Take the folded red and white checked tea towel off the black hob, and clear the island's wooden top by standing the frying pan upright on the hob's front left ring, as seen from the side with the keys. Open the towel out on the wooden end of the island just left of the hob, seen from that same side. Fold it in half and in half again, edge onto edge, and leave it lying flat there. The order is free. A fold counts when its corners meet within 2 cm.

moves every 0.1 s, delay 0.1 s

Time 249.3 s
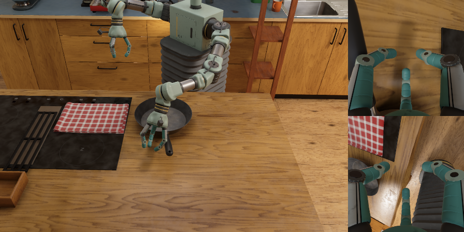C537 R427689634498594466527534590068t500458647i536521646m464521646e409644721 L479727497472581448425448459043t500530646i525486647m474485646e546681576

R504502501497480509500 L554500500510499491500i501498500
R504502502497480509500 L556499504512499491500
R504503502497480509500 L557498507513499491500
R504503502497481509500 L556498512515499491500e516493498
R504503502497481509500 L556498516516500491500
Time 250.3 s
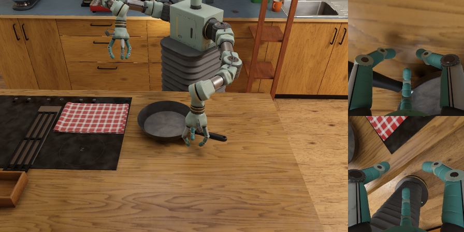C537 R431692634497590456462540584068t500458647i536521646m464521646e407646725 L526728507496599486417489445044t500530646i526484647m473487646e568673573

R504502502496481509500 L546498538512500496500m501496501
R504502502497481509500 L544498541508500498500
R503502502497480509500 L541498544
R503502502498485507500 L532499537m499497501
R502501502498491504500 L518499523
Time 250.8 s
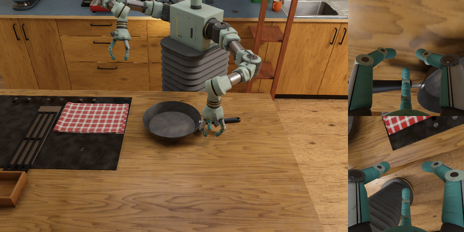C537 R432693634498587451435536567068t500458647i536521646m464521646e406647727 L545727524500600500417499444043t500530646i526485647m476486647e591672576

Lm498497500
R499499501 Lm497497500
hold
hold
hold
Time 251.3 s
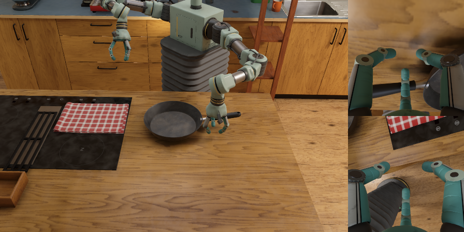C537 R432694634499587450431536563068t500458647i536521646m464521646e406648728 L548728527500600500417500444045t500530646i526485647m474483647e598672578

L501497502m499500500
R501497503 L501496503m499501500
R501497503 Lm500501500
Lm501502500
L500497502
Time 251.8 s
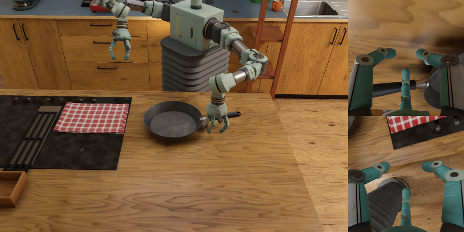C537 R433693634499586450431536563068t500458647i536521646m464521646e406648728 L548727527500600500417500444045t500530646i526485647m473484647e598672578

R500499502
hold
hold
R502499501499496503500 L507499511
R504500500498490506500 L517499526
R506501498497485510500 L527499540
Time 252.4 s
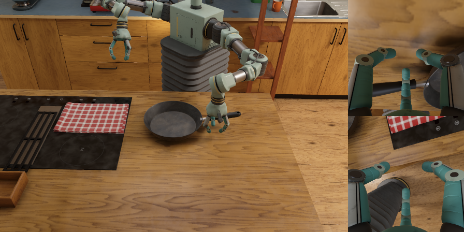C537 R433693634499586450430535562068t500458647i536521646m464521646e406648729 L549727528500600500417500444044t500530646i526485647m474485647e599672578

R508501498497483511500 L530498548
R508501498496482512500 L528498550m498497500
R507501498496482512500 L523498552
R506502497496482511500 L518498553m497496500
R506502497497483511500 L512498555m497497501
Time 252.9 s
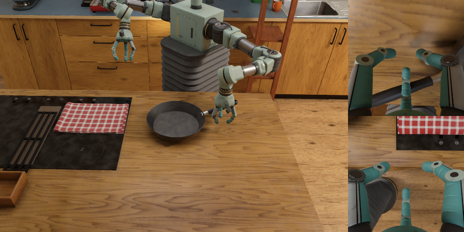C537 R436694632498584445412525541068t500458647i536521646m464521646e406648728 L560727546500600499417499444043t500530646i526485647m476486646e618671588

R507502496496483511500 L507499556m496497501
R508501497496483511500 L503499557
R508501497496483511500 L498499557
R508501497497485510500 L493499557501500499500
R509502496498488508500 L486499556502500499500
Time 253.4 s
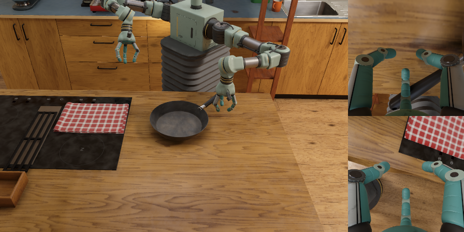C537 R439695630499580440402511516068t500458647i536521646m464521646e406648728 L563727570500600499417499444045t500530646i526485647m474484647e629670596

R510502496498491506500 L481498554503500499500m498500500
R511502495499493504500 L476498552504500499500m499501500
R512502495 L472498550505500498500
R513502494500498501500 L469499547506500497500
R513502495500499501500 L466499542506500497500m499502500
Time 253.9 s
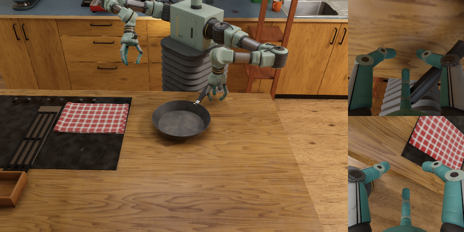C537 R443696627501579439400502501068t500458647i536521646m464521646e407648724 L555727593501600504417503445045t500530646i526485647m473484647e624670592

R513502494 L465499538505500497500e448505469
R513502495 L464499534504500498500e444505473
R514502495499499500500 L464498530502500498500m501501500
R514502495 L463498526t500500501m501500500
R516503494 L466498523499500499500
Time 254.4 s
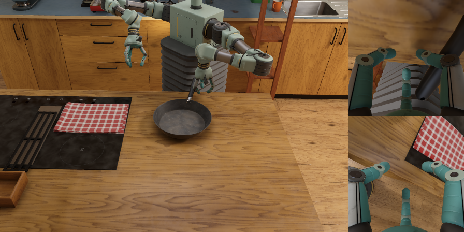C537 R449698624501579439400501500068t500458647i536521646m464521646e408648718 L540727609506599510417510445045t500530646i526485647m473486647e603673580

R519503494500499501500 L469497519
R524503493 L478493515499501499500t500501500
R530503492 L487490510
R537503491 L501485503
R544503490 L512480496500500500500t500501500
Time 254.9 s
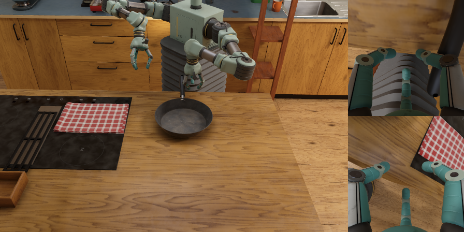C537 R458700621501579438400500499068t500458647i536521646m464521646e411647710 L528725616507599509417511445044t500530647i526485647m473485647e583675574

R549504489 L523475489
R554504488 L531472483499498501500
R555505488 L536470478498498502500
R556504488 L538468474497498502500
R555504488 L539467472496498503500
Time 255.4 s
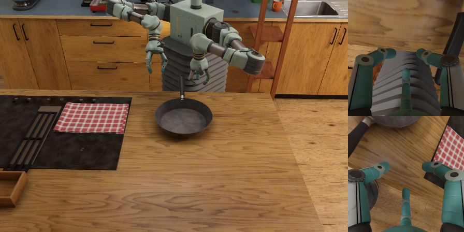C537 R479702615500579438400500499068t500458647i536521646m464521646e422646692 L537715611506599508418510444045t500531647i526485647m473485647e597669578

R555504488 L539467471495498503500
R555505488 L540468470495498503500
R555505489 L540468470495498502500
R544503491 L532474477496498502500
R525501496 L518484487
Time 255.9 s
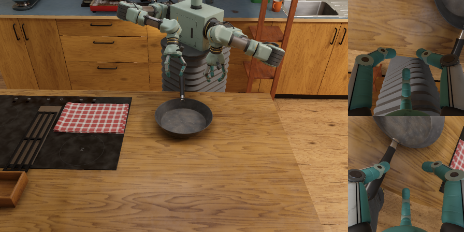C537 R503705609500579439400500499068t500458647i536521646m464521646e440645674 L555702597501600502419502441045t500531647i526485647m473485647e620665589

Lt500499500
hold
hold
hold
hold
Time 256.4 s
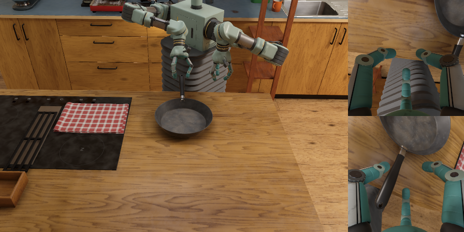C537 R509705608501579438400500499068t500458647i536521646m464521646e445645670 L559698594500600500420500440044t500530647i526485647m473485647e623666592

R502499501
L501500501
R500499501
hold
L500499502
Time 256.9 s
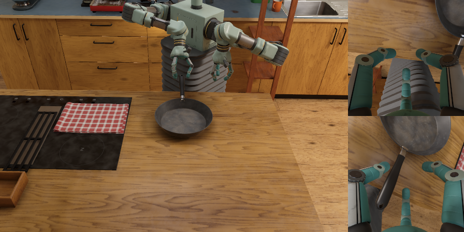C537 R509705608500579438400500499068t500458647i536521646m464521646e445645670 L559698593500600500420500440044t500530647i526485647m473485647e624666592

hold
hold
R503511497
R506524492
R509535489
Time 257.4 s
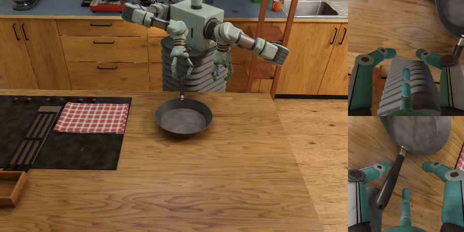C537 R509706608500579438400500499068t500458647i536521646m464521646e445645669 L559699594500600500420500440044t500530647i526485647m473485647e624666592

R509536488
R508534490
R507531491500501500500
R505526495
R503520498
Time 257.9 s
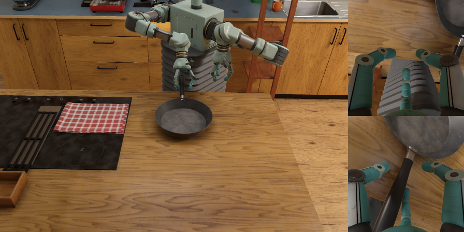C537 R513721602500579439400500499068t500458647i536521646m464521646e450656664 L559699593500600500420500440044t500530647i526485647m473485647e624666592

R501512501
R500505501
R500500501499500500500
hold
hold
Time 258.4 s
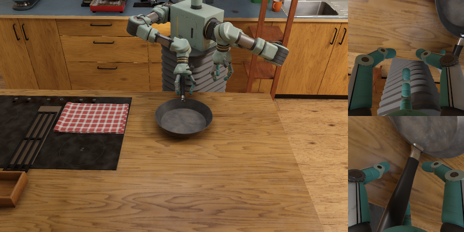C537 R513727601500579439400500500068t500458647i536521646m464521646e451660663 L559699594500600500420500440044t500530647i526485647m473485647e624666592

Rt500504500i497498500m503498500
Rt500505500i496498500m504498500
Rt500505500i496498500m504498500
Rt500505500i496498500m504498500
Rt500505500i496498500m504498500
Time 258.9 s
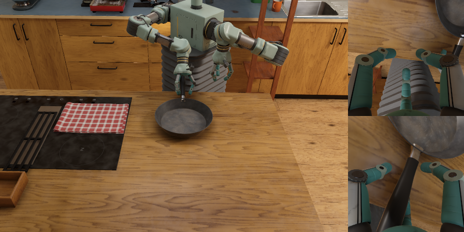C537 R514727601500579438400500500060t500462647i533519646m467519646e451660663 L559699594500600500420500440044t500530647i526485647m473485647e624666592

Rt500505500i496498500m504498500
Rt500505500i496498500m504498500
Rt500505500i496498500m504498500
Rt500505500i496498500m504497500
Rt500505500i496498500m504497500
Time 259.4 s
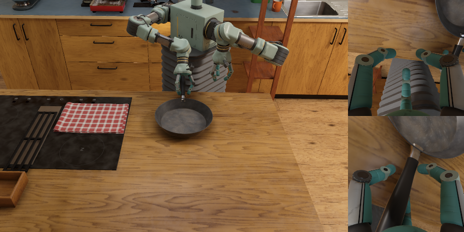C537 R513727601500579438400500500047t500470647i528516646m472516646e451660663 L559699594500600500420500440044t500530647i526485647m473485647e624666592

Rt500505500i496498500m504498500
Rt500505500i496497500m504498500
Rt500505500i501500500m504498500
Rt500505500m504498500
Rt500505500m504498500
